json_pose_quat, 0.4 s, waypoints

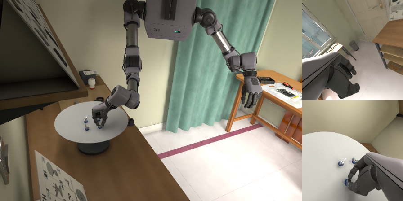R 552 -303 159, 1 -1 -100, -45 -89 1, 1, tips 10 34 124, 21 56 125, 5 44 70, -11 41 62, -27 38 56. L 462 419 307, 0 0 -100, -98 -20 0, 23, tips 15 -28 124, 22 -66 125, 5 -65 125, -11 -40 66, -27 -38 60. Base. Camera 1473 -63 857, -87 1 -50, -5 99 9
{"right": {"position": [0.552, -0.303, 0.159], "rotation": [0.005, 0.973, -0.231, 0.007], "gripper": 0.001, "thumb": [0.010, 0.034, 0.124], "index": [0.021, 0.056, 0.125], "middle": [0.005, 0.044, 0.070], "ring": [-0.011, 0.041, 0.062], "little": [-0.027, 0.038, 0.056]}, "left": {"position": [0.462, 0.419, 0.307], "rotation": [0.001, -0.773, 0.634, 0.000], "gripper": 0.023, "thumb": [0.015, -0.028, 0.124], "index": [0.022, -0.066, 0.125], "middle": [0.005, -0.065, 0.125], "ring": [-0.011, -0.040, 0.066], "little": [-0.027, -0.038, 0.060]}, "base": [0.000, 0.000, 0.000]}

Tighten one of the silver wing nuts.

{"right": {"position": [0.551, -0.305, 0.172], "rotation": [-0.003, 1.000, 0.004, -0.002], "gripper": 0.006, "thumb": [0.015, 0.032, 0.124], "index": [0.022, 0.062, 0.125], "middle": [0.005, 0.044, 0.074], "ring": [-0.011, 0.040, 0.066], "little": [-0.027, 0.038, 0.060]}, "left": {"position": [0.461, 0.419, 0.307], "ring": [-0.012, -0.040, 0.066]}}
